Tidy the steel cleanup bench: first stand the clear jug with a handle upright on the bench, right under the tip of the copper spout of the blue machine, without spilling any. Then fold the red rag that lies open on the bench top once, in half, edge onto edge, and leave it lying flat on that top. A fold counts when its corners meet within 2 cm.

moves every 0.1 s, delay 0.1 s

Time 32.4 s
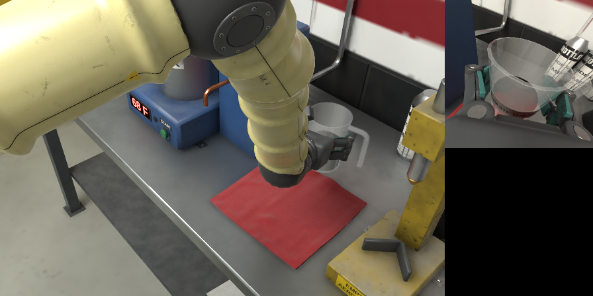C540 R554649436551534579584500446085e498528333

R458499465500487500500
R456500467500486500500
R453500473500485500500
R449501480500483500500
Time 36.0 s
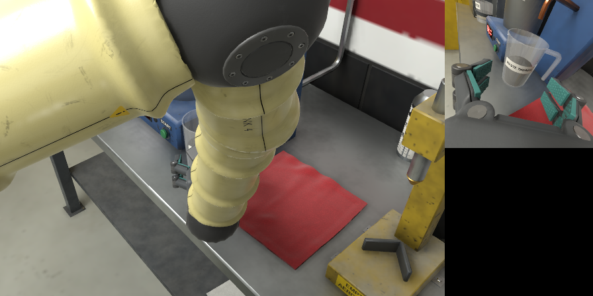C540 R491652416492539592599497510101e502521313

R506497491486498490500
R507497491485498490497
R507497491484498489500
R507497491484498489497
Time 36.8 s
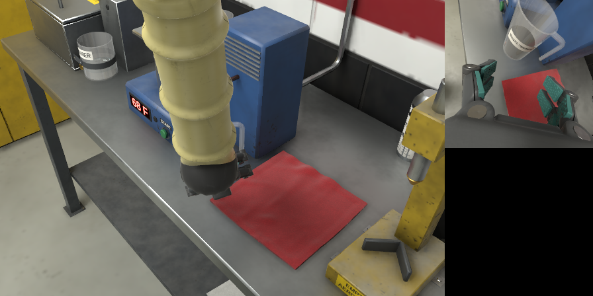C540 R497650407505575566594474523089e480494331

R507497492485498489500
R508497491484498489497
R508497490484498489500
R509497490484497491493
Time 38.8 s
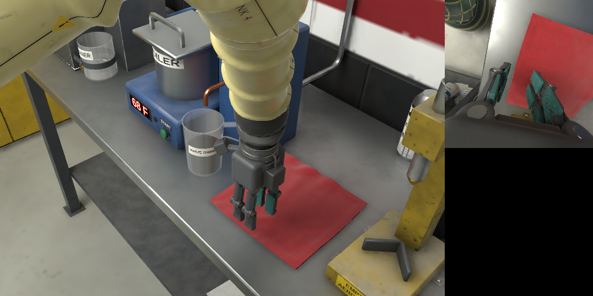C540 R515654389500600500572500569043e494505313

R500500500
R500506501
R499513502500499500500
R498517502
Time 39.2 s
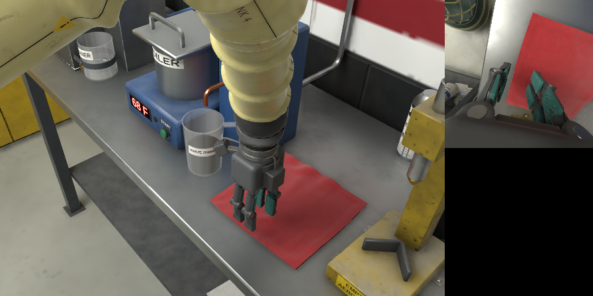C540 R515656389500600500572500569042e494506314

R498517501500499500500
R499515500
R499513500
R499511500
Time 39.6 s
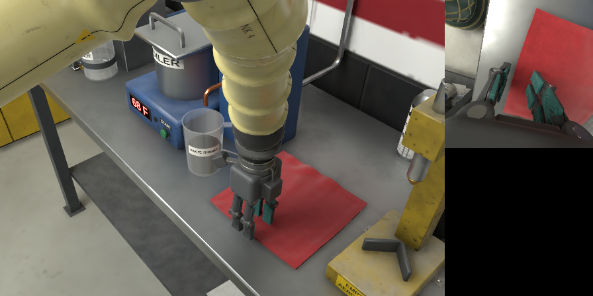C540 R514663390500600500571500570043e495510318

R500510501
R500506500
hold
R499500500
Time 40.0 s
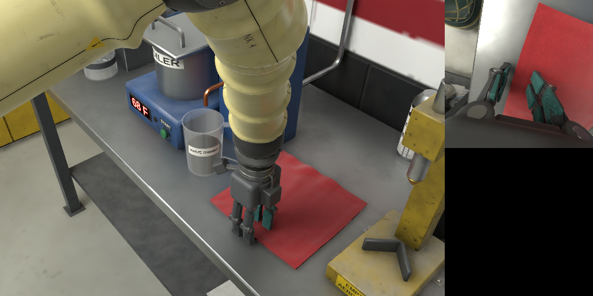C540 R514667390500600500571500570043e496512320

hold
hold
hold
hold
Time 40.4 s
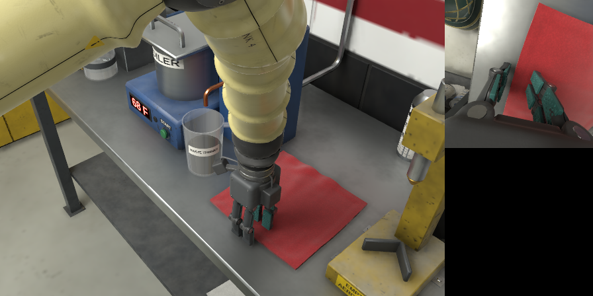C540 R514667390500600500571500570043e496512320

R500501500
hold
R500501500
hold
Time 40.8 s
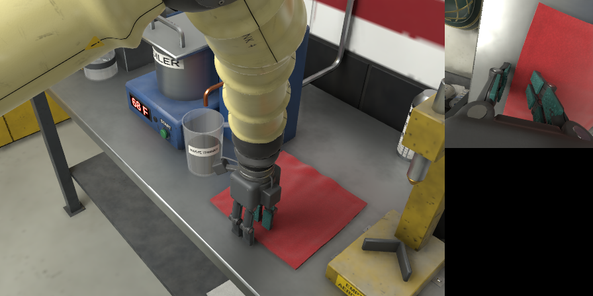C540 R514667390500600500571500570042e496512320

hold
R500502500
R500503500
R500503500
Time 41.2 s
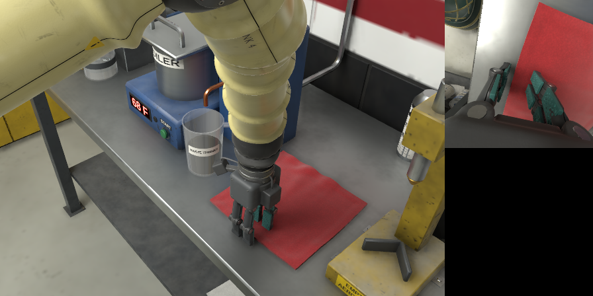C540 R514667390500600500571500570042e496513320

hold
hold
R502503502500500500487
R504503504500500500474
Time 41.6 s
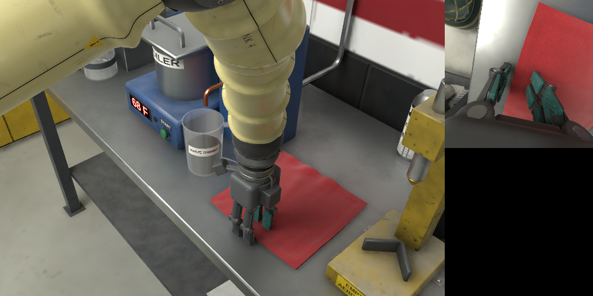C540 R514667390500600500571499570042e496513320

R505503505
R505503505499500501490
R505504505499500501494
R505505505500500500492
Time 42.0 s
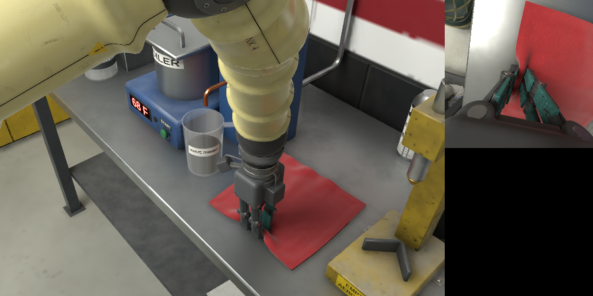C540 R516667392500600500571500570017e497514321

R503504503500500500493
R501504501500500500495
hold
R501502501
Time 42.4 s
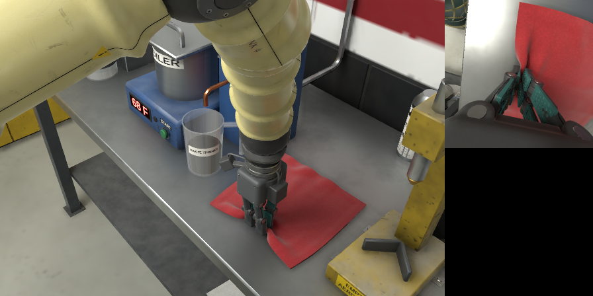C540 R517667393500600501571499570007e497515321

R502495503
R504487505
R507477507
R509471509
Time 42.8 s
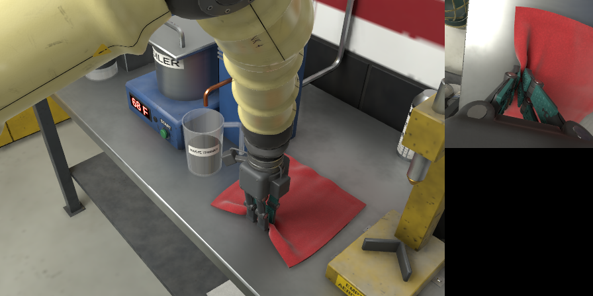C540 R519664394500600500571500570007e497514321

R511470512e499493491
R512472514
R512478512
R508485508
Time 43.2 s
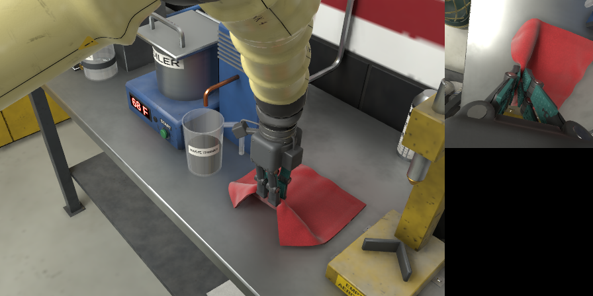C540 R524651399500600500571500570007e496510317

R504492504
hold
hold
hold
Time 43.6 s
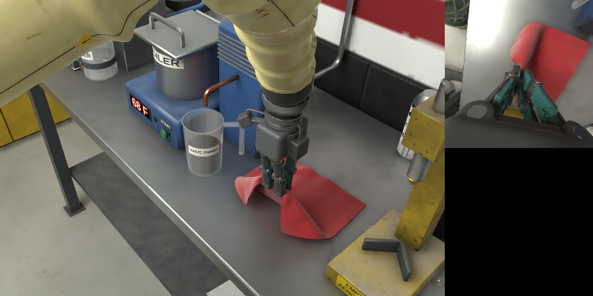C540 R526648401500600500571500570007e495509317

hold
R499500500
R500500501
R507501507
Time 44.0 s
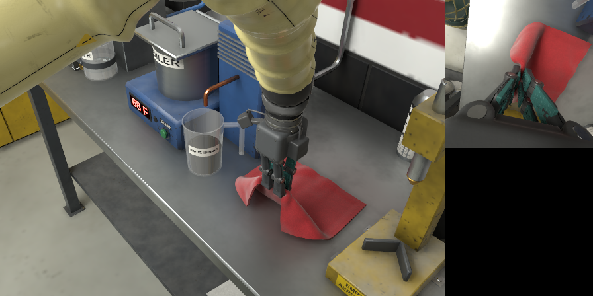C540 R525648401500600500571500570007e495509317

R515502516
R523507524
R528512530
R529518530
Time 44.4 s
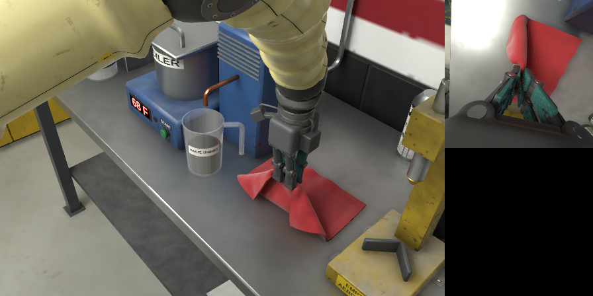C540 R533650408500600500571500570007e497515321

R528522528e507537524
R524522524e505534521
R519520521e503530519
R515516516
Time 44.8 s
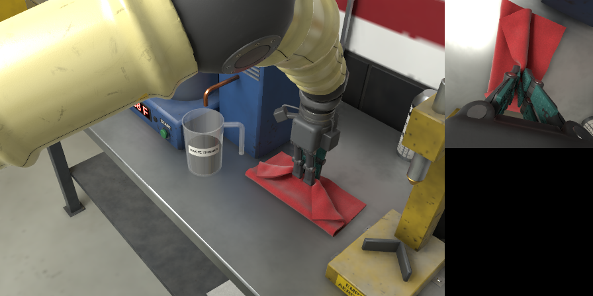C540 R545660420499600500571501570007e500530332

R511513512500500499526
R506507507
hold
R500500500
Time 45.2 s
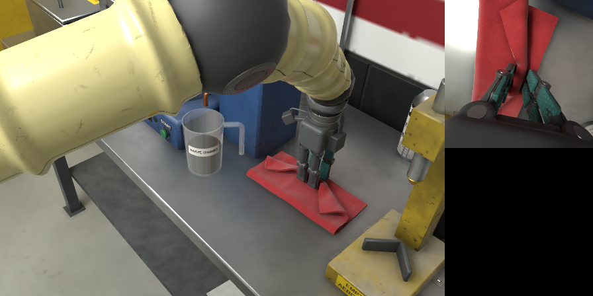C540 R549664424500600500571501570033e500539337

R500499500
R501493502
R503485503
R500478500
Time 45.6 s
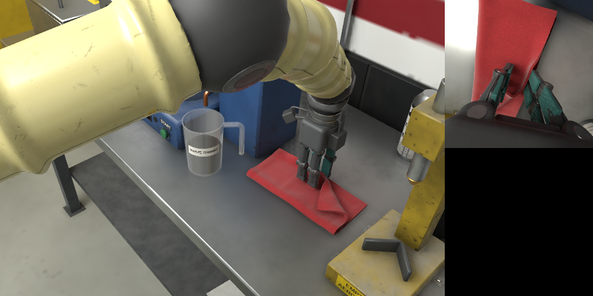C540 R549663425500600500571500570034e500538337

R496476495500500500497
R492476490
R488480486
R488484487
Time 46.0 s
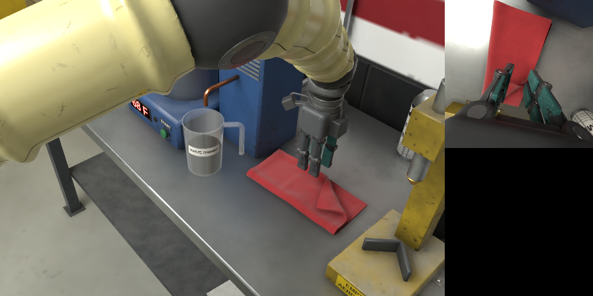C540 R547653422500600500571500570031e499530334

R492489490
R496494495
hold
hold
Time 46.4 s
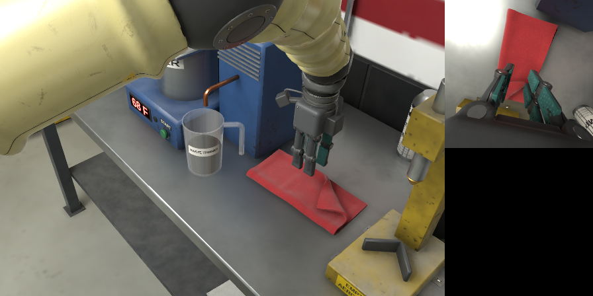C540 R544649418500600500571500570031e498524329

hold
hold
R499509499500500500483
R499520498500500500469e505513501
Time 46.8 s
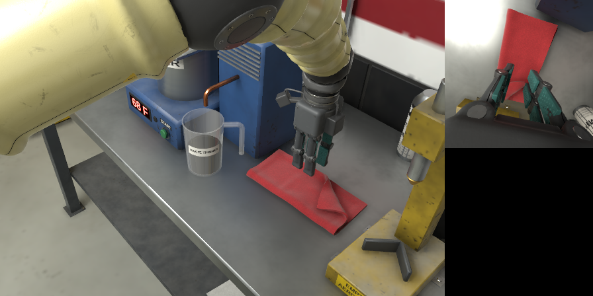C540 R544649418500600500571500570031e498524329

R500529498
R501530499
R503525500
R507518501
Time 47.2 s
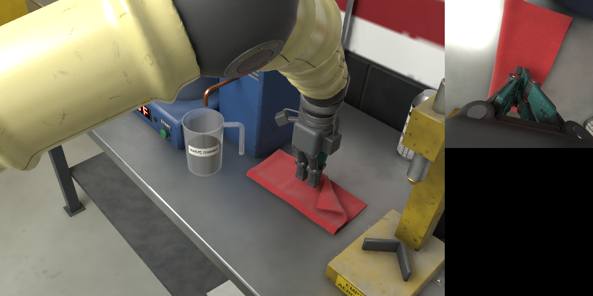C540 R545661417500600500571500570000e500531331

R514510500
R520503499
R523500499
R522499499
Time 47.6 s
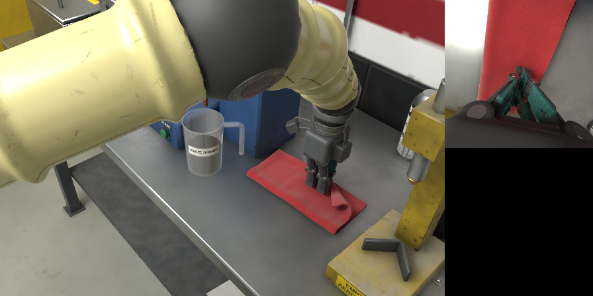C540 R552665417500600500571500570000e502537332

R522499499
R521500499
R519500499
R516500500
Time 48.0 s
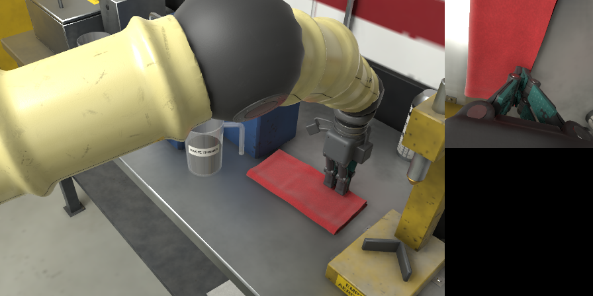C540 R561665417500600500571500570000e503543333

R509500500
R503499500
hold
hold
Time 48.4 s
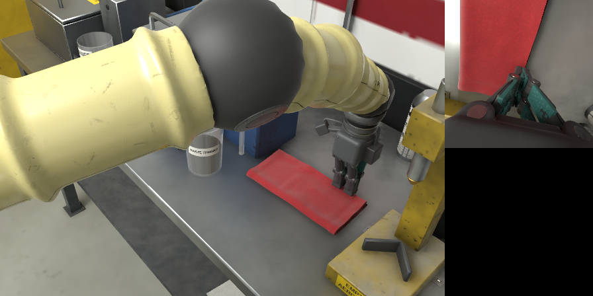C540 R565665416500600500571500570000e503545333

R498490500
R497478499500500500510
R492466497e498474488
R486460496500500500535e497469485
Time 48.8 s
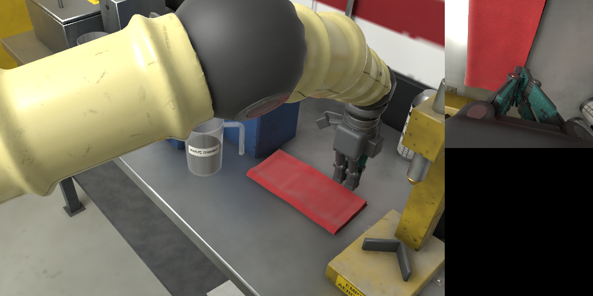C540 R564659416500600500571500570007e503542332

R481456498e494464485
R476457499499500500538e492463486
R473457499e490463487
R472457499500500501534e489464487
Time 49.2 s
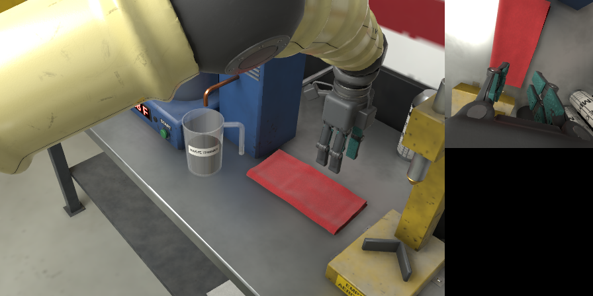C540 R555641415501600500571499570057e501527326

R474461498e489468488
R478465499500500501518e490473490
R483474500e493481493
R488482500e495487495
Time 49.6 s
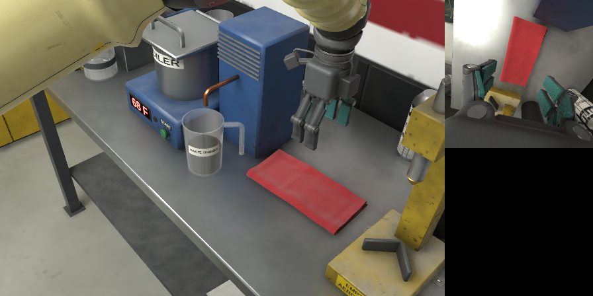C540 R545624415501600501571499570090e496512320

R494491500e498495498
hold
hold
hold
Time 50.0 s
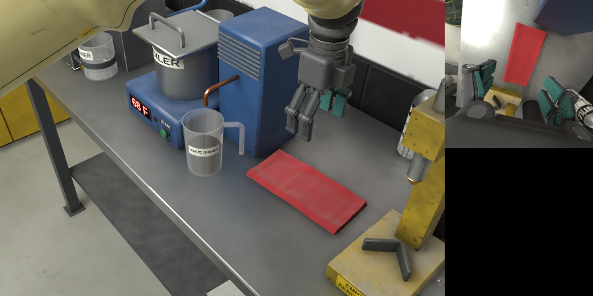C540 R543621414500600500571500570090e494508319

hold
hold
R499500500
hold
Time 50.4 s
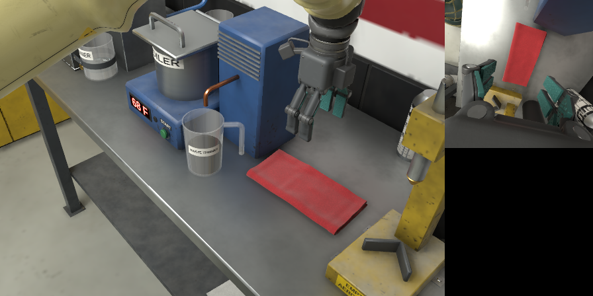C540 R543621415500600500571500570090e494509319

hold
hold
hold
hold
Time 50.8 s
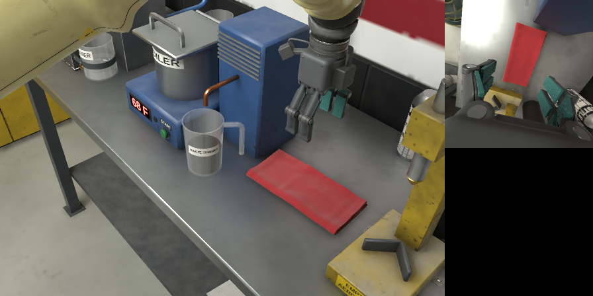C540 R543621414500600500571500570090e494509319

hold
hold
hold
hold
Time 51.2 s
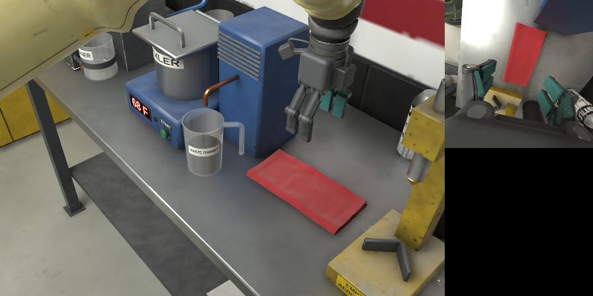C540 R543621414500600500571500570090e494509319

done
